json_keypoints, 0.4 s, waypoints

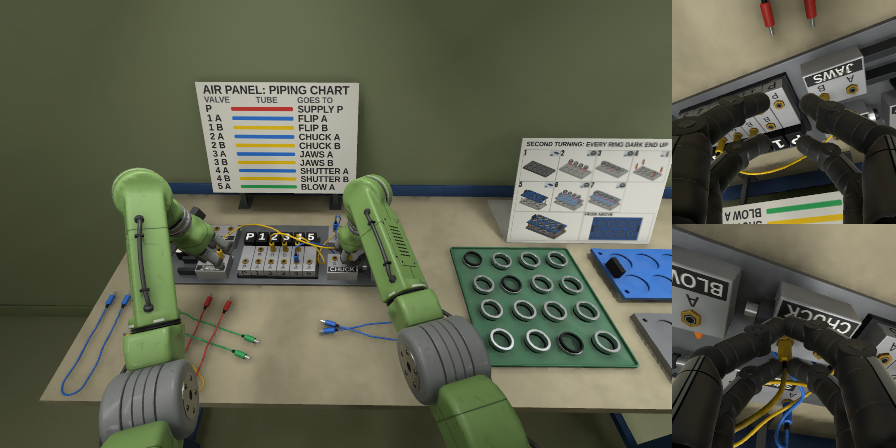R 640 -43 82, 21 6 -98, -34 94 -1, 0, tips 18 -5 147, 18 6 148, -18 9 147, -18 -9 147. L 584 279 159, 28 -13 -95, 42 91 0, 21, tips 18 19 147, 18 -18 147, -18 -19 147, -18 18 147. Base. Head 0 46. Camera 116 2 741, 70 0 -72, 0 -100 0
{"right": {"points": [615.5, -50.8, 199.4, 643.6, -52.4, 82.4, 636.9, -33.6, 82.2], "thumb": [18.1, -5.0, 147.1], "index": [18.4, 5.6, 147.9], "middle": [-18.4, 8.9, 147.1], "ring": [-18.4, -9.0, 146.7]}, "left": {"points": [550.4, 294.1, 273.1, 592.7, 297.4, 159.0, 575.3, 260.0, 158.9], "thumb": [18.3, 18.8, 146.9], "index": [18.4, -18.4, 146.8], "middle": [-18.4, -18.6, 146.7], "ring": [-18.4, 18.4, 146.7]}, "base": [0.0, 0.0, 0.000], "head": [0.000, 0.798]}

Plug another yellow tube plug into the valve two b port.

{"right": {"points": [615.3, -51.2, 198.6, 646.6, -62.0, 81.6, 633.5, -25.4, 81.2], "thumb": [18.1, -18.6, 146.7], "index": [18.4, 18.1, 146.8], "middle": [-18.4, 18.8, 146.8], "ring": [-18.4, -18.9, 146.4]}, "left": {"points": [550.5, 293.8, 272.9, 592.8, 297.4, 158.8, 575.3, 259.7, 158.7], "thumb": [18.3, 19.0, 146.9], "index": [18.4, -18.8, 146.9], "middle": [-18.4, -18.2, 146.8], "ring": [-18.4, 19.0, 146.8]}, "base": [-0.1, -0.1, 0.000]}
